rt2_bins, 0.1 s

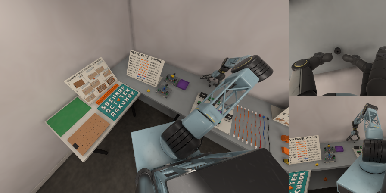R 544 -729 44, 1 -1 -100, 91 41 0, 27, tips 0 -27 158, 30 122 159, 0 24 160, -30 123 159. Base. Camera 9 186 872, 54 -13 -83, -24 -97 0

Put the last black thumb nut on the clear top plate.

0 128 128 125 128 128 128 209 128 128 128 128 128 128 128 128 128 128 128 128 128 128 128
